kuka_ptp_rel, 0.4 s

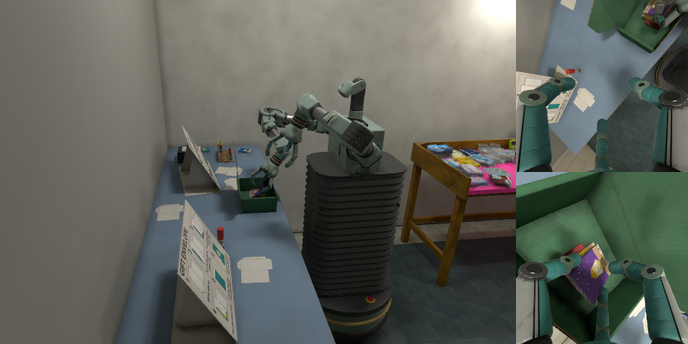R joints 98 15 -108 122 -157 101 -39, 491 -16 81, 57 2 -82, 44 -85 29, 53, tips 0 -42 145, 17 10 141, -36 22 145. L joints 137 53 -101 125 -110 106 -84, 431 241 331, 44 0 -90, -45 -87 -22, 88, tips 0 52 147, 45 -26 147, -45 -26 146. Torso joints 255. Base. Camera 710 1680 896, -12 -91 -40, -99 13 0

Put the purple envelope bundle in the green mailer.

R: PTP_REL {A1 -0.24, A2 -1.11, A3 -3.60, A4 -0.72, A5 -0.75, A6 -3.04, A7 3.64}
R: GRIP(34.0)
R: SET_thumb({thumb_x 0.0, thumb_y -15.9, thumb_z 5.6})
R: SET_index({index_x 3.9, index_y 2.8, index_z 2.5})
R: SET_middle({middle_x -14.0, middle_y 18.3, middle_z 8.9})
L: PTP_REL {A1 -0.05, A2 0.01, A3 -0.01, A4 0.04, A5 -0.03, A6 -0.05, A7 0.05}
